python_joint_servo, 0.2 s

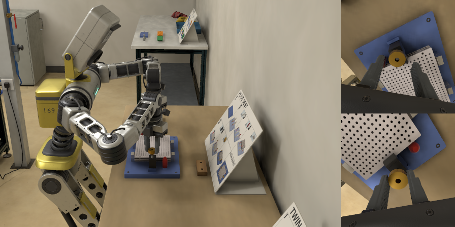R joints 80 56 -69 125 -88 104 5, 352 -204 108, 0 0 -100, 89 -45 0, 31. L joints 93 24 -81 113 -85 98 140, 354 40 124, 1 0 -100, 78 -63 1, 47. Torso joints 380. Base. Camera 393 -1592 869, 2 92 -40, 100 -2 1
right.servo_j([1.397, 0.970, -1.210, 2.182, -1.527, 1.807, 0.094])
right.gripper.move(0.031)
left.servo_j([1.615, 0.415, -1.417, 1.967, -1.477, 1.717, 2.449])
left.gripper.move(0.047)
torso.move(0.380)
base.move(0.000, 0.000, 0.000)

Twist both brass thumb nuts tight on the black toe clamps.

right.servo_j([1.384, 0.975, -1.215, 2.187, -1.542, 1.794, 0.091])
right.gripper.move(0.020)
